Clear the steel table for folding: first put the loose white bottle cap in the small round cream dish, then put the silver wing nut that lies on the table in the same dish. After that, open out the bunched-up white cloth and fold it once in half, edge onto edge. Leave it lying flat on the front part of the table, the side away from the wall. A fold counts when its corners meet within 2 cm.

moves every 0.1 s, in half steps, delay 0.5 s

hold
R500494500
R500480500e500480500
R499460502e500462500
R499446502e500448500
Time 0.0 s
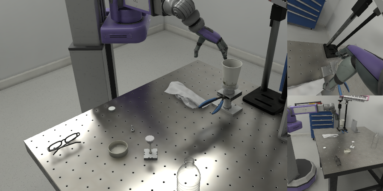C533 R564643548500600500599500490093t515490622i521603619m504605623r487605619l472601598e525596569

R500446503e500448500
R502452501e500452500
R500468500e500466500
R500484500
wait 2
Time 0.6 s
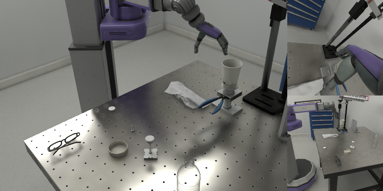C533 R564637548500600500599500490093t515490622i521603619m504605623r487605619l472601598e525589569

hold
hold
hold
hold
Ri501500500m501500500r500487503l500496502
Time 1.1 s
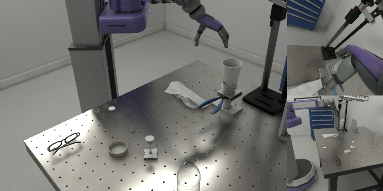C533 R565630548500600500599500490093t515490622i521603619m504605623r487605619l472601598e525583569

Ri502500500r500461499l501477507
Ri502500500m502500500r502436478l506450499
Rr503444462l509442479
Rr503466461l508455468
Rl505479475
Rl502495490
R497500500t500501500i500499500m500499500r501499496l502499493
R480504499t500504501l502499495
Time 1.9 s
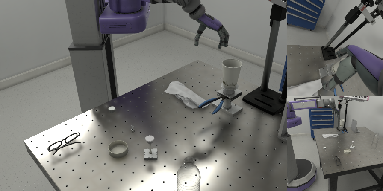C533 R565630548500600500599500490093t515490622i523603619m505605623r488566619l473577605e525583569

R454510496t500513502i500495502m500494501r500499496
R423520493500502500500t500502500i500499501m500498500r500500499
R400528489500504500500t500502499i500498501m500496500
R388536484500504500500t500499499i500498501m500497500r500500501
R387542476500506500500t500502499i500496501m500496499
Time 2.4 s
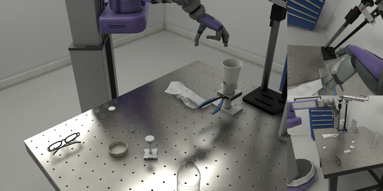C533 R564630548500600500599500490093t515490622i523603619m506605623r491532580l480533574e525583569

R388546469500506503500t500504500i500496501m500496500
R389546464500508503500t500504500i500496501m500496500
R389546467500508503500t500504500i500499500m500495500
R390548473499508502500t500504500i500499500m500495500
R387548479499506502500t500504500i501498501m500496500
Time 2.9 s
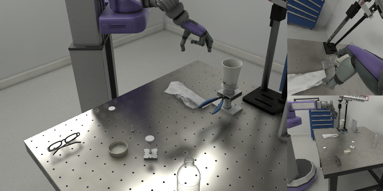C533 R547635546501600500599499488088t515497622i523600620m506600623r492532578l482532570e510587569

R388548484499506502500t500504500i500494502m500496500
R386548490500508503500i500493501m500496500
R385548495500508503500t500503500i500497501m500496500
R387548494500508503500i500496500m500497500
R387548489500508503500t500503500i500496500m500497500
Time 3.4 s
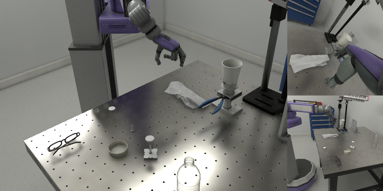C533 R520646539501600500598499482077t515502622i523595621m506593623r492531578l482532570e488596565

R388548484500508503500i500495500m500496500
R388548482500508503500t500503500i500496500
R398552482t500503500i500497500m501497500
R409558484500504503500t500503500i500497500m501497500
R431566489499504502500t500503500m500498500
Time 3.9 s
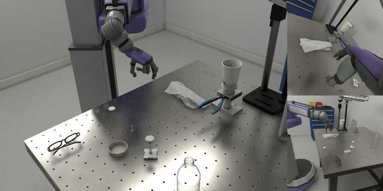C533 R495657537501600500597499477067t515506622i524589623m506588623r492531578l482532570e467605564

R450572492t500506499i500495500m500496499r500500499
R469568497t500499500i500499500m500499500
R478556498t499500500
R490534499t500499500i500502500
R496514499t500501500m500501500
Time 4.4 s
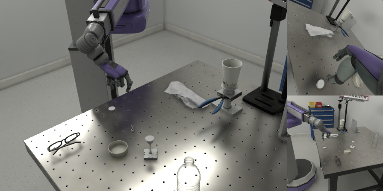C533 R467671533501600500596499471056t515511622i523582623m507583623r492531578l482532570e446616561

hold
hold
hold
hold
hold
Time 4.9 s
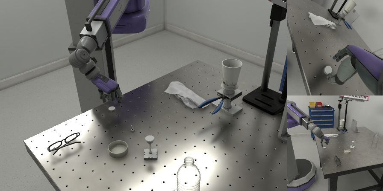C533 R459685532501600500595499470052t515513622i523580623m507581623r492532578l482532570e439628559

R504498501
hold
hold
R502498501
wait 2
R502500501
R502504501
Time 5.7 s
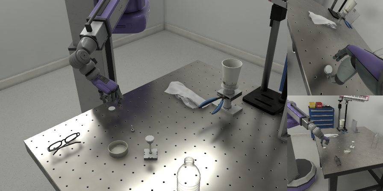C533 R459685532500600500595500470052t515514622i523581623m507581623r492532578l482532570e439628559

R500508503
R500510503
R500510503
R502510501
R502510501
R502510501
R502512501
R502512501
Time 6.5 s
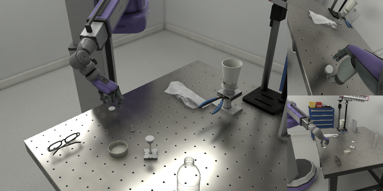C533 R459687532500600500595500470052t515514622i523581623m507581623r492532578l482532570e439629560

R502510501
R500510500
R500510500
R500510500
R502510501
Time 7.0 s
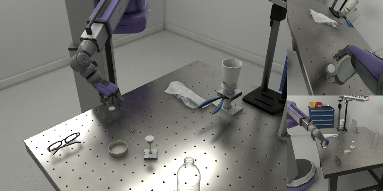C533 R459689532500600500595500470052t515514622i523581623m507581623r492532578l482532570e439631560

R502510501
R502508501
R502504501
hold
R502498501
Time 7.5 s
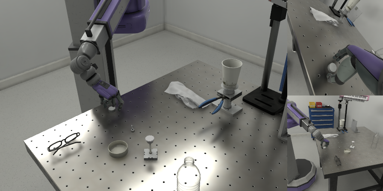C533 R458692532500600500595500470052t515514622i523581623m507581623r492532578l482532570e439634559

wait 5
Rt500503500i500496500m500497500
Rt500505500i500494500m500495500
Rm500495500
Ri500495500m500495500
Ri500496500m500495500
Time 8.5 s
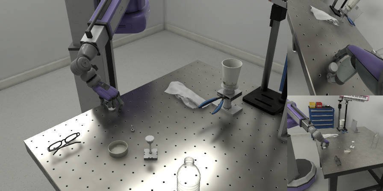C533 R458694532500600500595500470052t515514622i523581623m507581623r492532578l482532570e439635559

Rt500501500i500496500m500495500
Rt500502500i500496500m500495500
Rt500504500i500496500m500495500
Rt500505500i500496500m500495500
Rt500505500i500496500m500495500
Rt500505500i500496500m500495500
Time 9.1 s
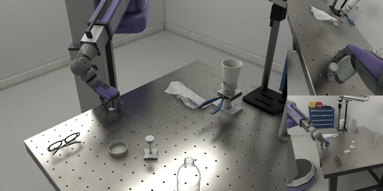C533 R458694532500600500595500470040t515519622i523573623m506574623r492532578l482532570e439635559

Rt499500500i500495500m500499500
Ri500495500
Ri500495499m500500499
R502500501t500505499i500499500m500497499
Rt502514497i499497499m500494498r500499497l501500498
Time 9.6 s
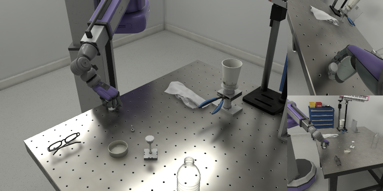C533 R458694532500600500595500470028t515523622i523567623m506567623r492532578l482532570e439635559

Rt502520494i499494498m499491497r500499496l502499496
Rt502518495i499493498r500499496
Rt501515496r500499496l502499496
Rr500499496l501499496
Rr500499496l501499496
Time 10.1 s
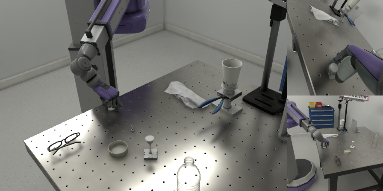C533 R458694532500600500595500470026t514522622i524562623m507566623r492532578l482532570e439635559

Rr500499496l501500496
Rr500499496l501500497
R503496500r500499496l501500497
R503476497m500491497r500499496
R505452491
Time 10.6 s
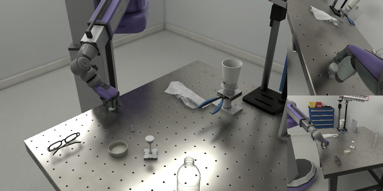C533 R458694532500600500595500470023t515526622i524562622m506565623r492530573l483530564e439635559

R510436466500508500500r500500496l500501499
R517434436500516500500
R524446406502522501500t501517495i499492498m500490496l500501499
R526458391500526500500t501519494i499491498m500489496r499500497
R529468384500528500500t501521493i498490498m500488495
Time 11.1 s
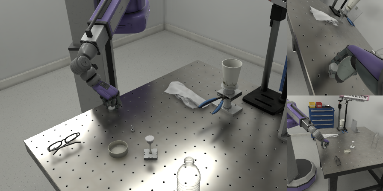C533 R459691532500600500595500470023t515526622i524562622m506565623r492528567l484530559e439634559

R529470384498530499500
R531482382498530499500
R529492381497532500500
R529504381499532502500
R529510384497532500500
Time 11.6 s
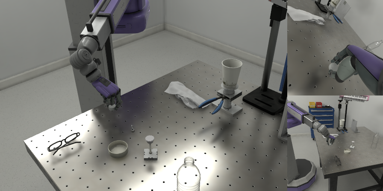C533 R463679513500600501590501456023t515526622i524562623m506565623r492528564l483531557e442623547

R526520394497528500500
R523528413497524500500
R516534438
R511536459497508500500
R505528481
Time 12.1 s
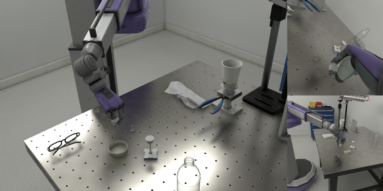C533 R469676485500600502576501435022t515525622i523561623m507565623r492528564l483531556e449621526

hold
hold
hold
hold
hold
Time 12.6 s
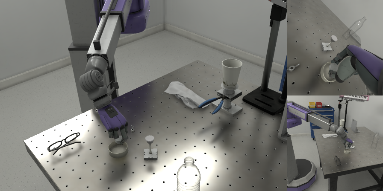C533 R473683468500600501566501425022t515525622i523561623m507565623r492528564l483531556e455627510

R500498503
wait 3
R500508503
R499518504
R498524506
R499522504
R500512503
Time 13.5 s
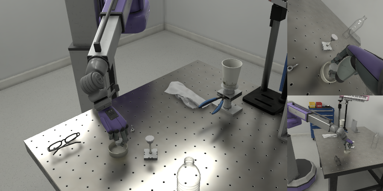C533 R473684467500600500566500425022t515525622i523561623m507565623r492528564l483531556e455629510

Rt502516495i499494498m499491496r500500499
R500498503t501506499i500498500m500497499
Rt500499500i499500500m500501500r499500500l499500500
Ri499500500r499500500l499500500
R502498501t499499500i499500500m500501500r500500499l501500500
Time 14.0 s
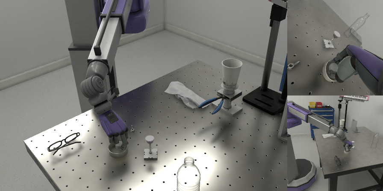C533 R472689468500600500566500425022t515525622i523561623m507565623r492528564l483531556e455632511

Ri500501500m500501500r501500500l501500500
Rt500498500i501503500m500503500
Rt500496499i501508500m500504500r500500503l500500502
Rt501497500i501509500m500504500l500500509
Rt500499500i501508500r499502509l500500506
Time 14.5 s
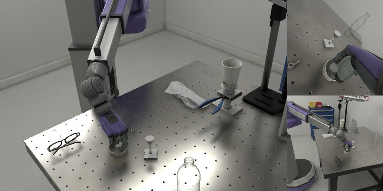C533 R472689468500600500566500425026t515523622i523563623m507566623r491528564l482531556e454633511

Rt500499500i500506499r500501506l500501509
Rl500501505
Rr500501503l500502504
Rt500500501r499502505l500501505
Rt500505499i500501500m499497499r499501504l501501504
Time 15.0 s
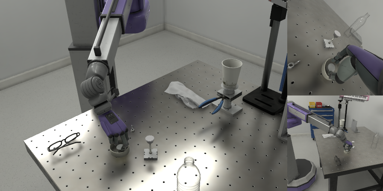C533 R472689468500600500566500425033t515522622i523568623m507571623r492528567l482530561e455633510

Rt501513497i500497500m499493498r500500499l501500500
R502486501t502520494i499492499m499490497r500499496l502499496
R502460501t500496502i501501501m500503501r500500501l500500501
R505444507500492500500t499490503m501506502l500501503
R509444518500480500500i501504501l500501502
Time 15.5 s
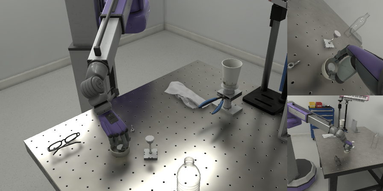C533 R472689468500600500566500425033t515523621i523571622m507571623r492530575l482532568e455633510

R512458529500468500500t499496501i500499500m500501501l500501502
R513472534500462500500m500499500
R515484536500458500500t500503500
R515490536500458500500t500502500i500499500m500498500
R515490536501458498500m500499500
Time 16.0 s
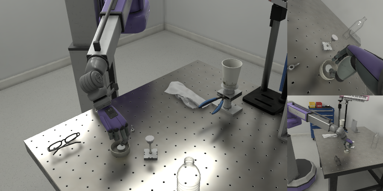C533 R472684468500600500567500426025t516529621i524570623m506569622r491531577l482532569e455628511

R515488536501456498500t501507498i500496499m500496499r500500498l501500499
R515492536501456498500t500501500i500499500m500498500r500500499l501500500
R516498537500456500500t500503499i500498500m500498499
R516504537500458500500t500507498i499497500m500496499r500499497l501499498
R515508536502458501500t500500501i500499500m500499500r500501500l500500501
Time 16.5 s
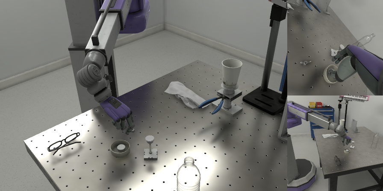C533 R476677476500600500588500452027t515527622i524569623m506569623r491531578l481532570e454622511

R515510536503458500500t500498501m500501501r500501500
R515512536503458500500t500504499i500497499m500498499r500500499l501500500
R513516534500460500500t500499500i500498500m500499500r500499500l500501501
R511522530500464500500t500505499m500498500r500499499l501500500
R509530523500474500500t501510497i499496499m500496499r500499496l501500497
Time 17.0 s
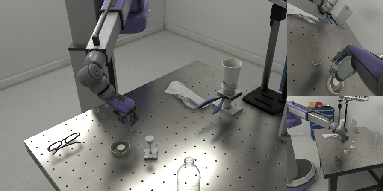C533 R479677484500600499598500482019t515532621i524566623m506566622r491531578l482532570e454622510

R507538514502486501500t500498501i500501500m500501501r500501500l500500501
R505534507i500501501m500501501r500500501
R503520503l500501502
R502506501500500500500l501501501
hold
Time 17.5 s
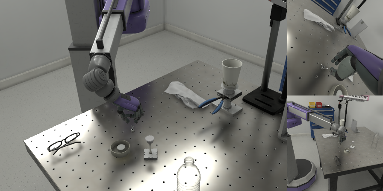C533 R482681492500600500598500518014t515534621i523564623m506564622r492531578l482532570e458625508

Rl500500501
hold
R500510503
R500522503
R499530502
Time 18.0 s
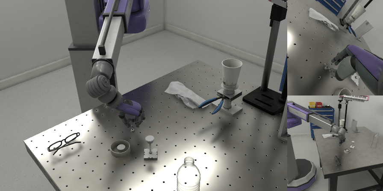C533 R483687493500600500598500522017t515532622i523564623m506564623r492531578l482532570e459631508

R500528500
R500518500
hold
hold
R502498504
hold
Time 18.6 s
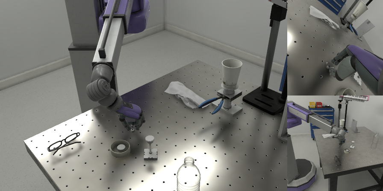C533 R482690493500600500598500522017t515531622i523564623m506564623r492531578l482532571e459634508

hold
Rt500502500i500497500m500498500
Rt500505500i500494499m500495500
Rm500494500
Rt500504500i500495499m500494500
Rt500504500i500496499m500494500
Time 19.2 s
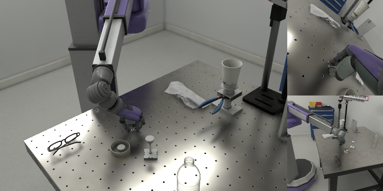C533 R482693493500600500598500522017t515531622i523564623m506564623r492531578l482532571e459636508

Rt500504500i500496499m500494500
Rt500504500i500496499m500495500
Rt500499500m500498500
Rt500502499i500501500m500498499
Rt500508497i500499500m499495498r500500497l501500498
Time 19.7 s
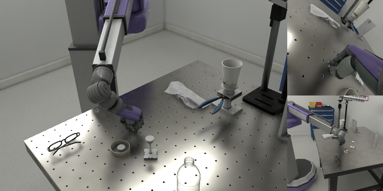C533 R482693493500600500598500522007t515536622i523558622m506558623r492531578l482532571e459636508

Rt501514494i499496499m499493496r500499496l502499496
Rt501515494i499494498m499493496r500499496
Ri499494498m499492496r500499496l502499496
Rr500499496l502499496
Rr500499496l501499496
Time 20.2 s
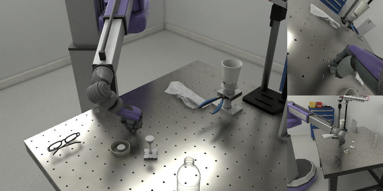C533 R482693493500600500598500522000t515538622i523554621m507553623r492531578l482532571e459636508

Ri498494498m500491496r500499496l501499496
Rm500490495r500499496l501500497
Rr500499496l501500497
R500488500r500499496
R500468497
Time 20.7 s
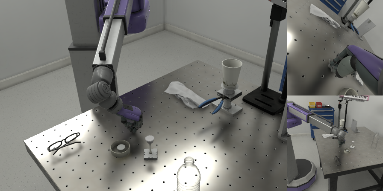C533 R482693493500600500598500522000t516541621i524553621m505552623r492530573l483531565e459636508

R495450488498504499500t500512495r500500496l500501499
R486444476498512499500
R477450459500522500500
R467462443500532500500m499493496r500500497l500500499
R460472433500540500500
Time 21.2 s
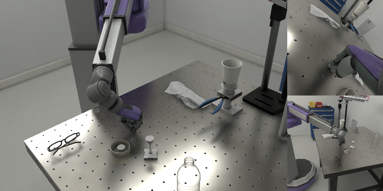C533 R482692493500600500598500522000t516542621i522552620m506552623r492528568l484530559e459635508

R457484430498542499500
R457496430498542499500
R457508433500540500500
R465518442499532502500
R478528461499520502500
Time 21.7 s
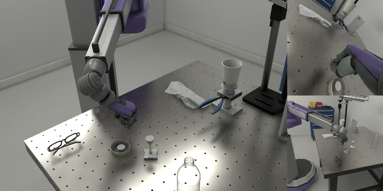C533 R478681486500600500600500510000t516542621i522551620m506550622r492528565l483531557e454626504

R490526481t498511496r499501498
R497516495
hold
hold
hold
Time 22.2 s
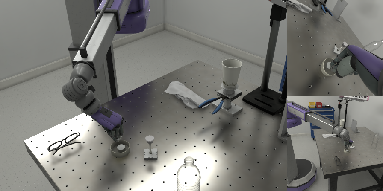C533 R468681469501600501597500477000t516542621i522551620m505550622r492528564l483531556e444626496

R503500500498510499500
R503502497498520499500
R505502494500530500500
R505504491499536502500t497511495m501493497r500500499
R505506491499540502500
R505506491499540502500
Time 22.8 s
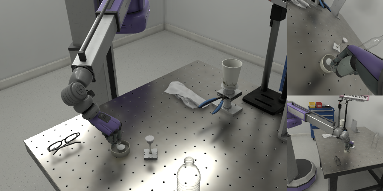C533 R466685467500600500597500474000t516543621i522551620m505550622r492529564l483531556e443630495

R505508494500532500500
R504510495500522500500
R503508500499512502500
Rt497509496i500497499m499494497
Rt499503499i500499500m499498499r500500499
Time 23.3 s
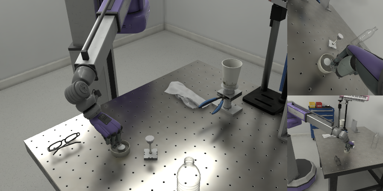C533 R467686465500600500588500452000t516542621i522551620m507551623r492529564l483531556e445631500

Rt500499500i500501500m500501500r500500499
Rr499500500
Rt500499500m500501500r499500500
Ri500501501m500501500r500500499
Rt499497500i500503501m500503500r500500499
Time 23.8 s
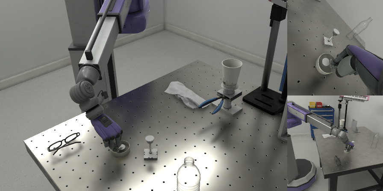C533 R467688464500600500578500438000t516542621i522551620m507551623r492529564l483531556e448632503

Rt499493500i500507502m500509499r500500503l500500503
Rt499492500i500507502m500509499r500499505l500500508
Rt499495500i501506501m499506499r499501509l500500507
Rt500499500r500501506l500501509
Rr500501504
